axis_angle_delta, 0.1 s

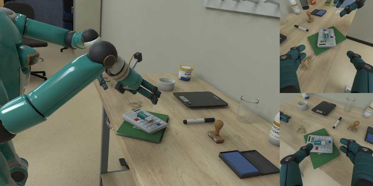R 532 -407 154, 66 40 -64, 55 -83 5, 72, tips 0 -44 146, 12 44 147, -12 45 147. L 495 -205 126, 39 -69 -60, -90 -43 -9, 110, tips 0 64 145, 12 -63 147, -12 -63 146. Camera 263 -1123 454, 31 88 -36, 95 -30 9

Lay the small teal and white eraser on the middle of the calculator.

done
